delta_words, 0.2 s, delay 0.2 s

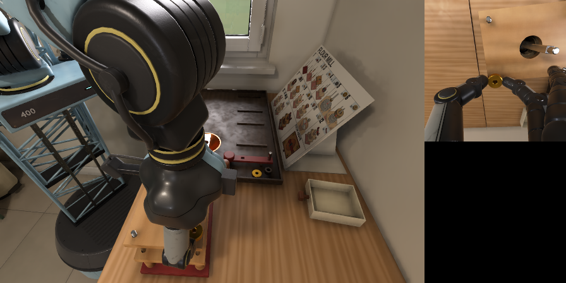R -41 328 158, 0 100 0, 21 0 98, 26, tips 0 -26 176, 30 105 172, 0 23 178, -30 105 172. Camera 1364, -2 66 75, 100 3 0

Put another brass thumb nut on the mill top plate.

R down 2 close 15t500504499i500500500m500493498r500500500
